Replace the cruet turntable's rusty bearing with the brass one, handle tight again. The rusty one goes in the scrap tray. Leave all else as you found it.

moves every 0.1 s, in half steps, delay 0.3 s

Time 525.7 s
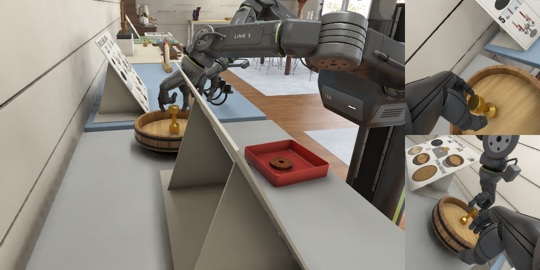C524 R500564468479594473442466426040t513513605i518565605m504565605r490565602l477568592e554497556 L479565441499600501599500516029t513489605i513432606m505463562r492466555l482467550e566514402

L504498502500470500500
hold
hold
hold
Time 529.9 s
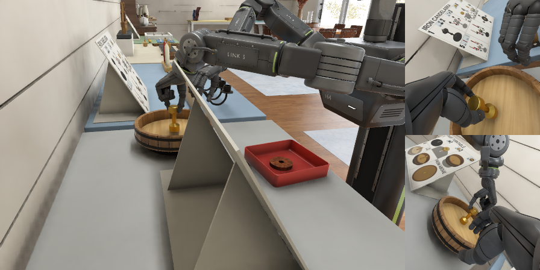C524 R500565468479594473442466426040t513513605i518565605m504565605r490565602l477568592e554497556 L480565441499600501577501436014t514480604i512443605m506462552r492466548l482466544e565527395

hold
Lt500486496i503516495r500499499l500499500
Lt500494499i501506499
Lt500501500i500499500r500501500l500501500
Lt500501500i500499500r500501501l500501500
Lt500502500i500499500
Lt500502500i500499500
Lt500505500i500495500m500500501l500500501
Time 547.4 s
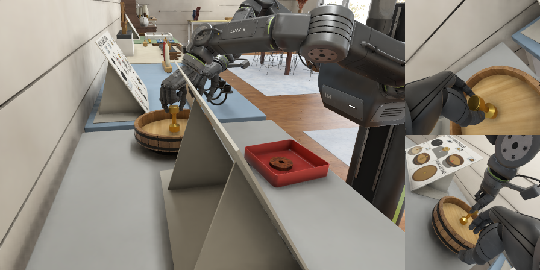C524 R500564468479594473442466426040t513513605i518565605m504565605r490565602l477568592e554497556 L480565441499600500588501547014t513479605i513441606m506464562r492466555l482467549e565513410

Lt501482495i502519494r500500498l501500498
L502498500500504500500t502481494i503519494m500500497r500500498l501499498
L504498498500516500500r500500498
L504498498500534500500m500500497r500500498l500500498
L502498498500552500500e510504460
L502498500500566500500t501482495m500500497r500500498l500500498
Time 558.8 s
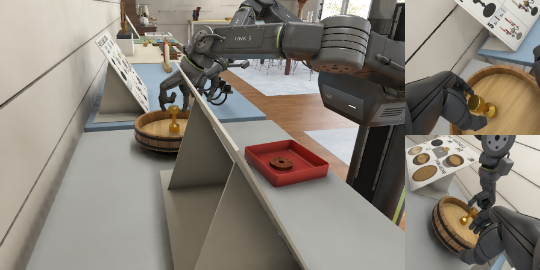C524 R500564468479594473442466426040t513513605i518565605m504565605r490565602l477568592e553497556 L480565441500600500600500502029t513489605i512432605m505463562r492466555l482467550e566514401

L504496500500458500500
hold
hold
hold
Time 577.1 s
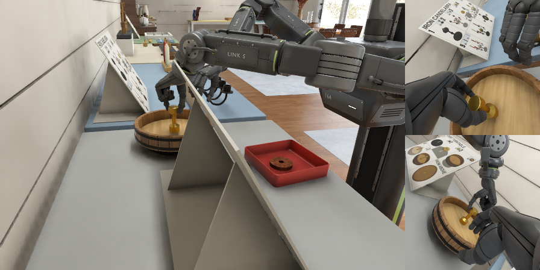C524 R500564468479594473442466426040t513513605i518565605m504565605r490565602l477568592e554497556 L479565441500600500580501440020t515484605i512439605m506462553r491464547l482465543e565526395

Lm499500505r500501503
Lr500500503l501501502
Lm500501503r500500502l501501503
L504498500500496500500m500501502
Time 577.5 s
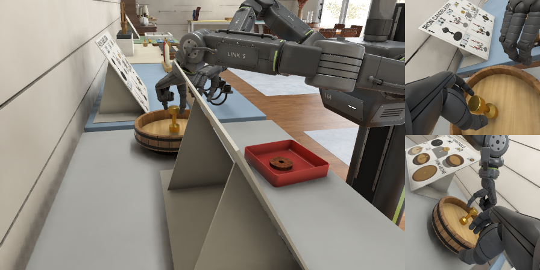C524 R500564468479594473442466426040t513513605i518565605m504565605r490565602l477568592e554497556 L479565441500600500580500440029t513489605i512433605m506462559r491465552l481466546e565526395

L504498500502490500500
L502498500502482498500r500501501l500500501
L502498498504478498500l500500501
L502500498504476496500
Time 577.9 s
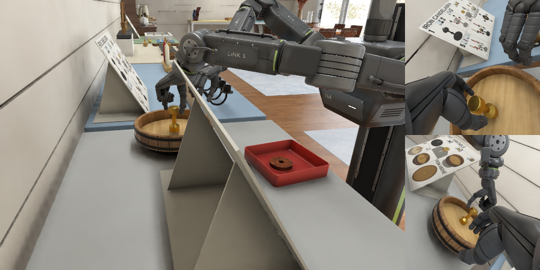C524 R500564468479594473442466426040t513513605i518565605m504565605r490565602l477568592e554497556 L480565441500600501581501442028t513489605i512433605m505464562r491465554l482467549e565526395

L502500498506474496500
L502498498506470498500
L502498498508468498500
L504496498508468498500e504484500
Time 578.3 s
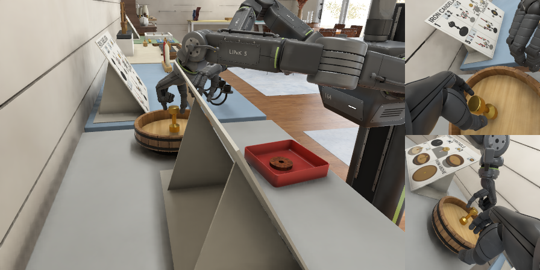C524 R500564468479594473442466426040t513513605i518565605m504565605r490565602l477568592e554497556 L479565441502600504589500455028t513489605i512433605m505464562r491466555l482468550e566524395

L504498498510468498500
L504498498512466498500
L504498498512466498500
L504500498514464498500
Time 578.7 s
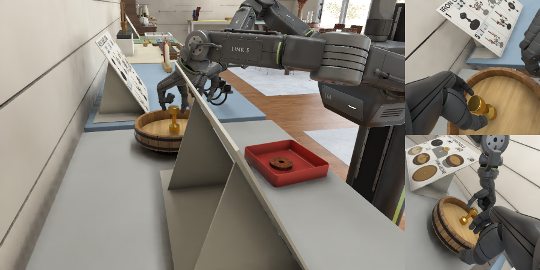C524 R500564468479594473442466426040t513513605i518565605m504565605r490565602l477568592e554497556 L480565441502600508595500470028t513489605i512433605m505464562r491466555l482468550e567522394

L502500496516464498500
L502500496520462498500
L504500496522462500500e506488492
L504498496524462500500
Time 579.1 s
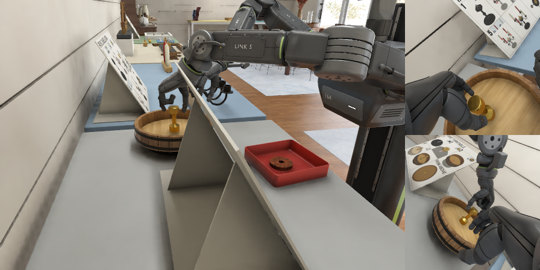C524 R500564468479594473442466426040t513513605i518565605m504565605r490565602l477568592e554497556 L480565441501599516599501489028t513489605i512433605m505464562r491466555l482468550e568520393

L504498498526462502500
L504498498526462504500
L504500496526464506500
L506500496526464508500
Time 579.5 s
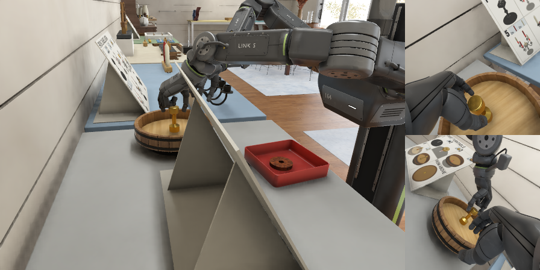C524 R500564468479594473442466426040t513513605i518565605m504565605r490565602l477568592e554497556 L479565441495595530599500514028t513489605i512433605m505464562r491466555l482468550e569518391

L506500498526464508500e512488490
L506500498524464510500
L506500498524464510500
L506500498522466512500
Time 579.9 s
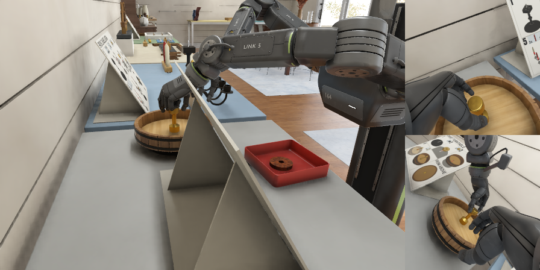C524 R500564467479594473442466426040t513513605i518565605m504565605r490565602l477568592e554497556 L479565441486590541595501532028t513489605i512433605m505464562r491466555l482467550e571516388

L506500498522466514500
L506502500520466514500
L506502500520466516500
L506502500520468516500
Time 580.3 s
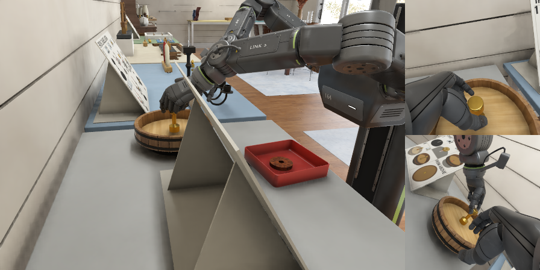C524 R500564468479594473442466426040t513513605i518565605m504565605r490565602l477568592e554497556 L479565441471583548587501550028t513489605i512433605m505464562r491466555l482467550e573515387

L506502500520468516500e496512496
L506502500518470518500
L506502500518470518500
L506502500516472518500
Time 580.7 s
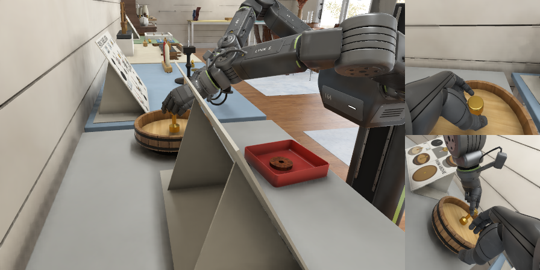C524 R500564468479594473442466426040t513513605i518565605m504565605r490565602l477568592e554497556 L479565441456575550576501565028t513489605i512433605m505464562r491466555l482468550e573516386

L506502500516474518500
L506502502514476518500e490542496
L506500502514476516500e488552496
L504502502512478516500e488558496
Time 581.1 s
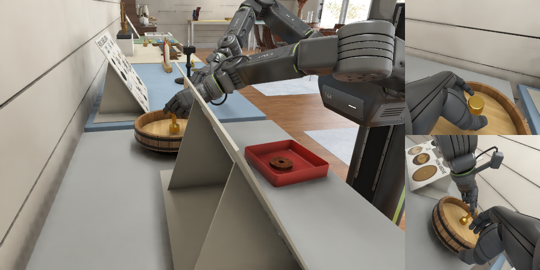C524 R500565468479594473442466426040t513513605i518565605m504565605r490565602l477568592e553497556 L480565441441565548564501577028t513489605i512433605m505464562r491466555l482468550e572519385

L504502500510480514500e488558498
L504502500510482514500
L504500500508482514500e490546504
L504500500506488510500
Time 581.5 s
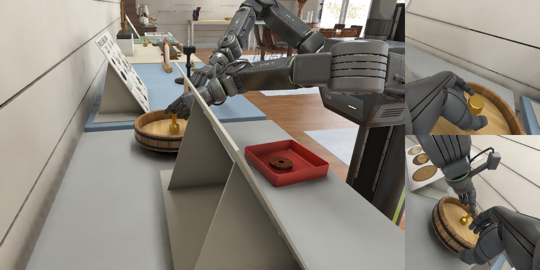C524 R500564468479594473442466426040t513513605i518565605m504565605r490565602l477568592e554497556 L480565441430556544554501584028t513489605i512433605m505464562r491466555l482467550e570527384

hold
L502498500
hold
hold
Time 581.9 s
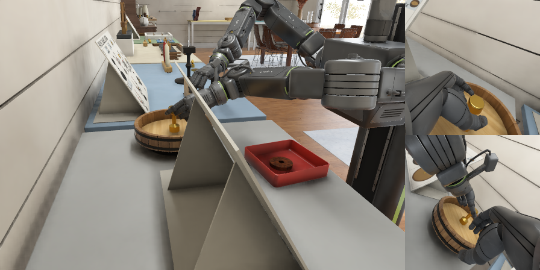C524 R500565468479594473442466426040t513513605i518565605m504565605r490565602l477568592e554497556 L480565441424550540547500588028t513489605i512433605m505464562r491466555l482467550e569533385

Lt499495500i500505500
hold
Lt500495500i500505500
Lt500495500i500506500
Lt500495500
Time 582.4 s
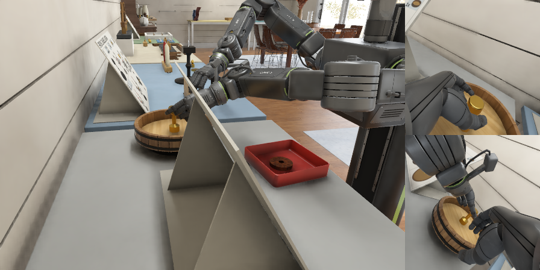C524 R500564468479594473442466426040t513513605i518565605m504565605r490565602l477568592e554497556 L480565441423550540547500588023t512486605i512436605m505464562r491466555l482467550e569533385

Lt500495500i500506500
L502498500t500495500i500506500
Lt501495499i501505499
Lt503475491i504523491m500500498r500500499l500499499
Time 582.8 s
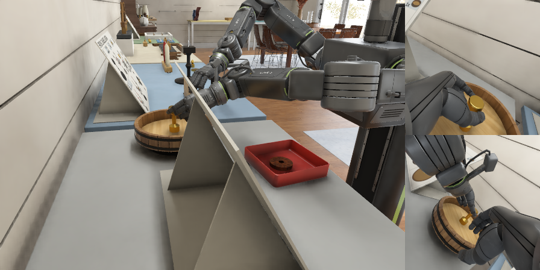C524 R500564468479594473442466426040t513513605i518565605m504565605r490565602l477568592e554497556 L480565441423550541547500588016t512481605i512441606m505464562r491466555l482468550e569533385

Lt505460480i507538479m500500497r500500497l501500498
Lt507454472i509543471l501500498
Li508542471m500500497l501500498
Li509543470r500500498l501500498
Lt506457473m500500497r500500498
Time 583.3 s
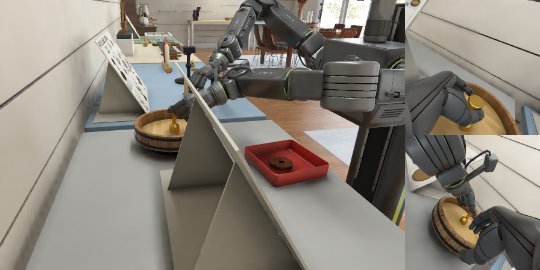C524 R500565468479594473442466426040t513513605i518565605m504565605r490565602l477568592e554497556 L479565441423550541547500588011t513478604i513444605m505464560r491466553l482467548e569533385

Lt506458474r500500498l500500498
hold
Lm500500498r500500498l500500498
L504498494500502500500
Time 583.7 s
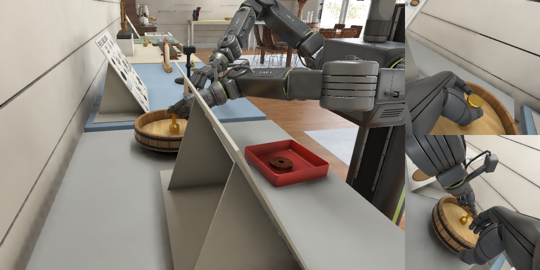C524 R500564468479594473442466426040t513513605i518565605m504565605r490565602l477568592e554497556 L479565442423550541547500588010t513476604i513442605m505464556r492466550l482467545e569533385

L504498494500506500500
L504496494500508500500m500499498r500499499l500499499
L502496494502510500500e508514484
L502496492502512500500
L504496492500512500500e510522482
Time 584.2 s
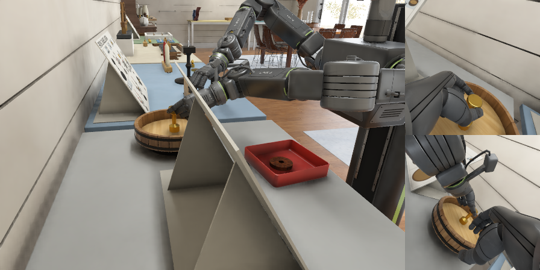C524 R500565468479594473442466426040t513513605i518565605m504565605r490565602l477568592e554497556 L479565442424550542549500587010t513476604i513442604m505463554r492466549l482467544e569533384

L504498494500514502500r500499499l500499500
L504498494500514502500e512524480
hold
hold
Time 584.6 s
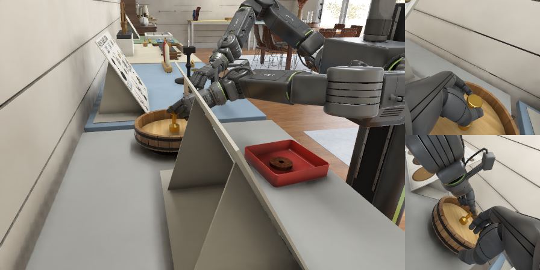C524 R500565468479594473442466426040t513513605i518565605m504565605r490565602l477568592e554497556 L479565442427550547555500584011t514476604i512442604m505463553r492465548l482466543e571536382

hold
hold
L504496494500504500500e504510494
L504496494500508500500
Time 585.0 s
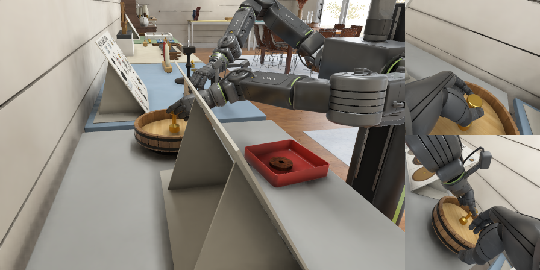C524 R500565468479594473442466426040t513513605i518565605m504565605r490565602l477568592e554497556 L479565442429550550558501582011t514476604i512442604m505463553r492465548l482465543e571538380

L504496494502510500500e508520488
L504496494502510500500
L504496494502510500500
L504496494500510500500
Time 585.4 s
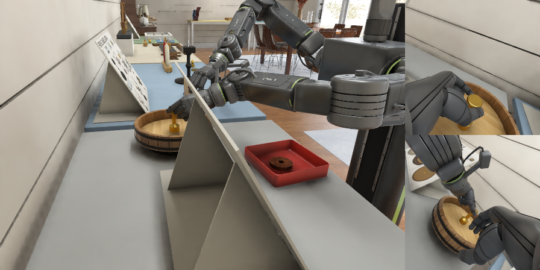C524 R500565468479594473442466426040t513513605i518565605m504565605r490565602l477568592e554497556 L479565442431550552560501580011t514476604i512442604m505463553r492465548l482465543e572539379

L504496494500510500500
L504496494500510500500
L504496494502508500500
L504496494
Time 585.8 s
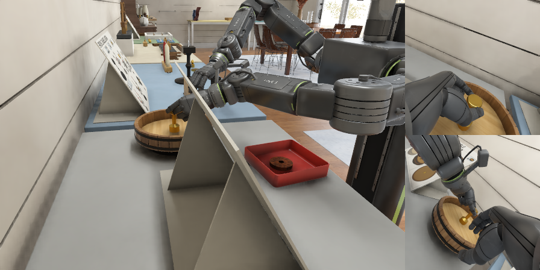C524 R500565468479594473442466426040t513513605i518565605m504565605r490565602l477568592e554497556 L479565442434550556565500576011t514476604i512442604m505463553r492465548l482465543e573541378

hold
Lt503459475r500499499
hold
hold
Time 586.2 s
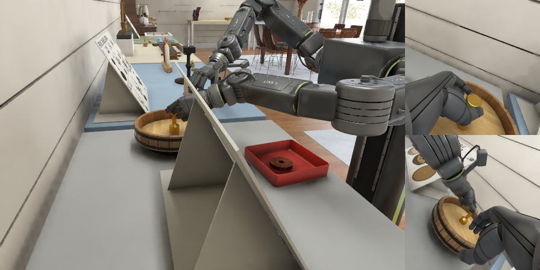C524 R500565468479594473442466426040t513513605i518565605m504565605r490565602l477568592e554497556 L479566442435550558567500575010t514475604i513442604m505463553r492465548l482465543e573541377

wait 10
L504496490500504502500
L504496490500506502500
L504496490500508500500
L504496490500510500500
L504496490500510500500
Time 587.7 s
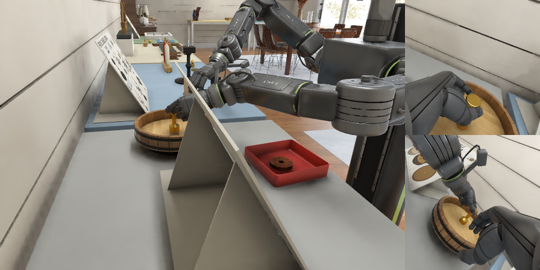C524 R500565468479594473442466426040t513513605i518565605m504565605r490565602l477568592e554497556 L479565442436550559568500574009t513475604i513443604m505463553r492464547l482465543e574541377

L504496490500510500500
L504496490500510500500
L504496490500510500500
hold
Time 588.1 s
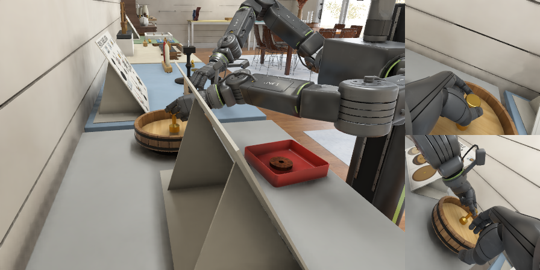C524 R500565468479594473442466426040t513513605i518565605m504565605r490565602l477568592e554497556 L479565442440550563572500569009t513474604i513443604m505463553r492464547l482465543e574541376

hold
hold
hold
L504498486500500502500
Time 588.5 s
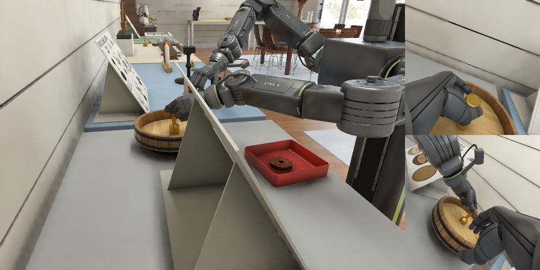C524 R500565468479594473442466426040t513513605i518565605m504565605r490565602l477568592e554497556 L479565443443550565575500566008t513473603i513443604m505463553r492464547l482465543e575541375

hold
hold
hold
L502498496500500500500
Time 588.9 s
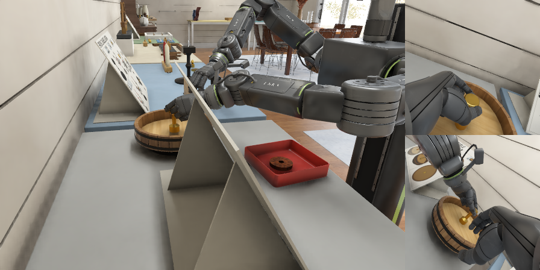C524 R500564468479594473442466426040t513513605i518565605m504565605r490565602l477568592e554497556 L479565443443550566576500565007t513472603i513443604m505463553r492464547l482465543e575541375

hold
L504498496
hold
L502498498
Lt505464477i509544471
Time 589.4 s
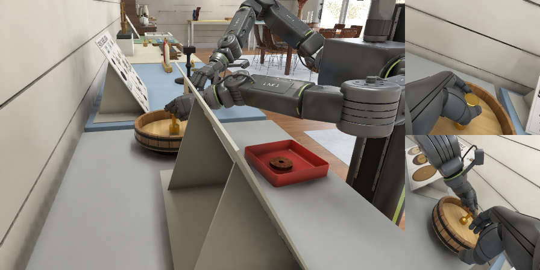C524 R500565468479594473442466426040t513513605i518565605m504565605r490565602l477568592e554497556 L479565443443549566576500565005t513471603i513444604m505462552r492464547l482465543e575541376

hold
hold
hold
L502498500
hold
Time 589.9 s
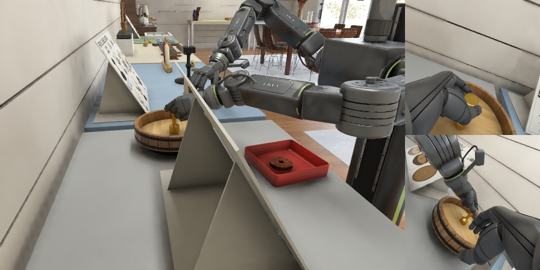C524 R500564467479594473442466426040t513513605i518565605m504565605r490565602l477568592e554497556 L479566443443549566575500566005t513471603i514444604m505462552r492464547l482465543e575541376

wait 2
Lt502476489i505529487m500500501
Lt500496499i500505499
Lt500501500i500499500
Lt500501500i500498500
Lt500501500i500498500
Lt500501500i500498500
Lt500511500i500492500m500501503r500501502l500500501
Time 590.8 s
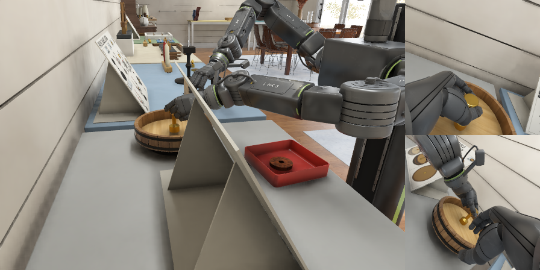C524 R500564467479594473442466426040t513513605i518565605m504565605r490565602l477568592e554497556 L479565443443549566576500565009t513474603i513442604m505462552r492464547l482465543e574541376

Lt500517500i500487500r500501503l501502503
Lt500513501i500491501m500500507r500503504l500502504
Li500497501m500501507r500501505l500501503
Lt500501501i500502501m500500510
Li500503500m500499510r500499503l501500501
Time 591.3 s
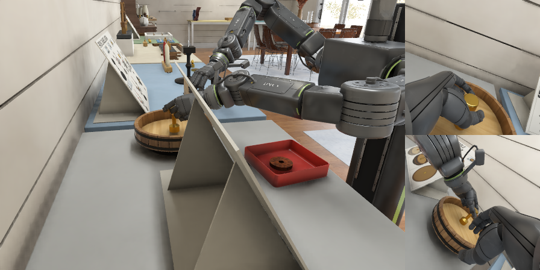C524 R500564467479594473442466426040t513513605i518565605m504565605r490565602l477568592e554497556 L479565443443549566576500565026t513486604i513431605m505463554r492465549l482467545e575541376

Lm500498509r500500503l501500503
Lm499498508r500500502l501501502
Lm499497507l500500502
Lm499497507
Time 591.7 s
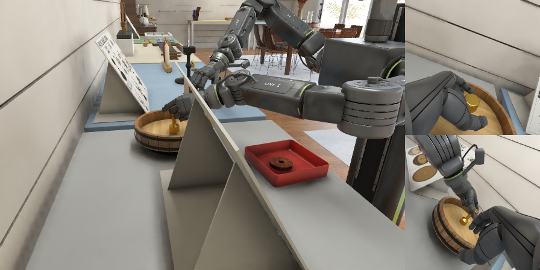C524 R501564467479594474442466426040t513513605i518565605m504565605r490565602l477568592e554497556 L480565443443549565575500566028t513489605i513432606m506465561r492466554l482467548e575541376

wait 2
L500502496500496500500m500496506
L506502486500490498500
L508500486500484498500
L508498488500480498500
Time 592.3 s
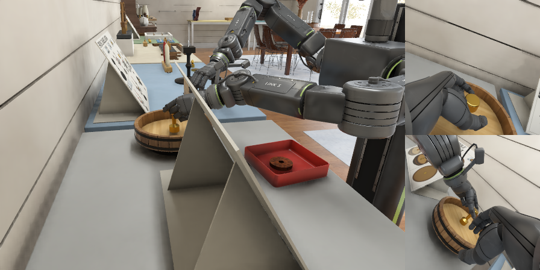C524 R500564467479594474442466426040t513513605i518565605m504565605r490565602l477568592e554497556 L480565442442549565575500566028t513489605i513433605m505464564r492466555l482467550e575541376

L508498494498478500500m500502497
L508498500500476500500m500503496
L506500502500474500500m500503496
L504498504500472500500m500501497e480498526
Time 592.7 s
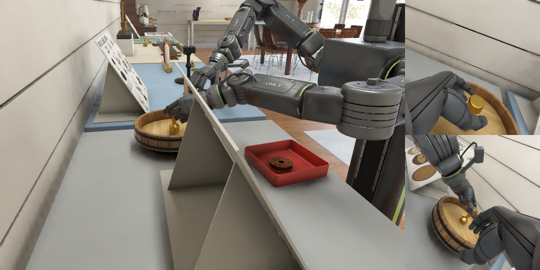C524 R500564468479594473442466426040t513513605i518565605m504565605r490565602l477568592e554497556 L480565440436550558567500574029t513489605i513433605m505462567r492466556l482467550e575541376

L504498504500474500500
L504498502500476500500
L504500502500478500500
L504500502500482500500
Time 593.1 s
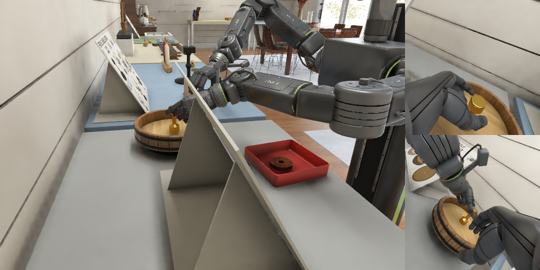C524 R500564467479594473442466426040t513513605i518565605m504565605r490565602l477568592e554497556 L480565440429550549556500583028t513489605i513433605m505464563r492466556l482467550e572542379

hold
hold
hold
hold
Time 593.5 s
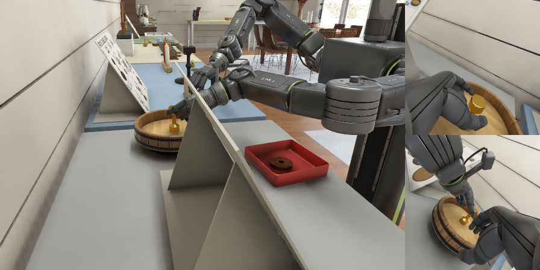C524 R500564468479594473442466426040t513513605i518565605m504565605r490565602l477568592e554497556 L480566440424550541548500588028t513489605i513433605m505464563r492466556l482467550e570542383

L502496500t500498500i500503500
Lt500495500i500505500
hold
Lt500495500i500505500
L502498498t500495500i500505500
Lt499495500i499505500
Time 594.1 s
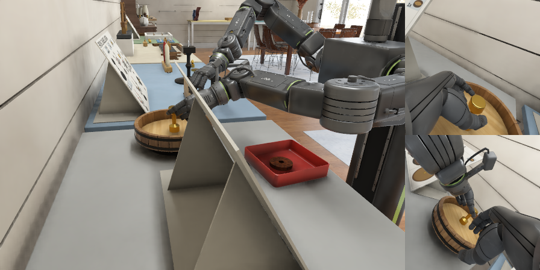C524 R500564468479594473442466426040t513513605i518565605m504565605r490565602l477568592e554497556 L480565440424550541547500588023t513486605i513436605m505464563r492466556l482467550e570542383

Lt499495500i499505500
L502498500t500500499i500506500
Lt501489497i502511497m500500499l500500499
Lt503467487i505530486m500500498r500500498l500500498
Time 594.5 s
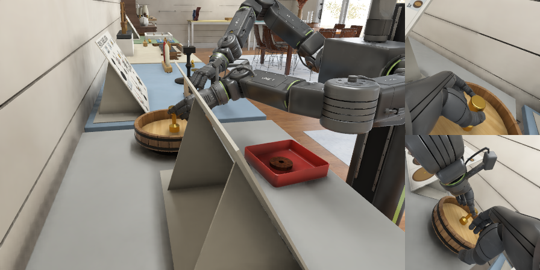C524 R500564468479594473442466426040t513513605i518565605m504565605r490565602l477568592e554497556 L480565440424550541547500588016t513481605i512441606m505464563r492466556l482467550e570542383

Lt507452472i509543470m500500497
Lt508450467i510545465r500500497l501500498
Lt508450466m500500497l501500498
Lt508452468i511547465r500500498
Lt508455469i511549464m500500497r500500498l500500498
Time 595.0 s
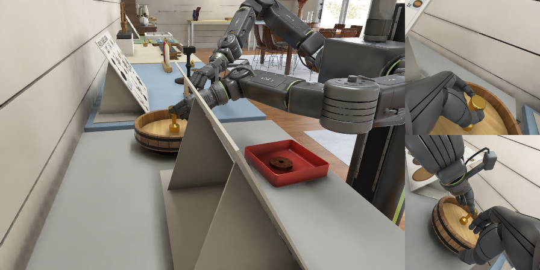C524 R500564468479594473442466426040t513513605i518565605m504565605r490565602l477568592e554497556 L480565441424550541547499588012t513478604i513443605m505464560r492466553l482467548e570542383

L502498492500504500500t508456470r500500498l500500498
L502498492500508500500
L502498492500510500500m500500497r500500498l500500498
L502496490500510502500
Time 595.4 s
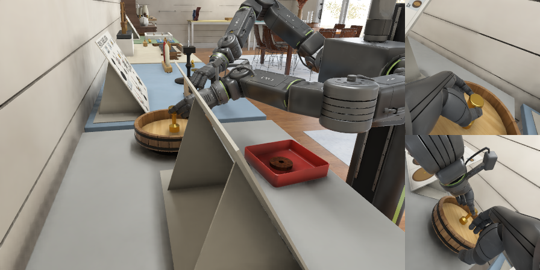C524 R500564468479594473442466426040t513513605i518565605m504565605r490565602l477568592e554497556 L481565441424550542548500588010t512475603i512440604m505464557r492466551l483467546e570542383

L502496490500512502500
L502498490500512500500m500499499r499499498l500499499
L502498490500512500500
L502498490500510500500
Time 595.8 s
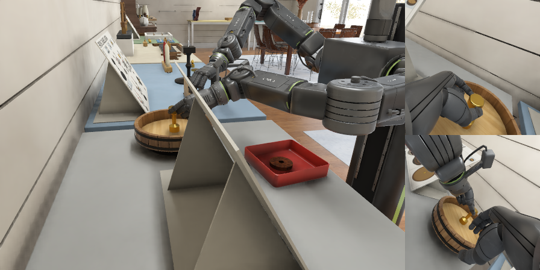C524 R500565468479594473442466426040t513513605i518565605m504565605r490565602l477568592e554497556 L481565441427550546553500585010t513475603i512440604m505464554r492466549l482467544e571542381

hold
hold
hold
Lt506455469i511549466m500499499r500499499l500499500
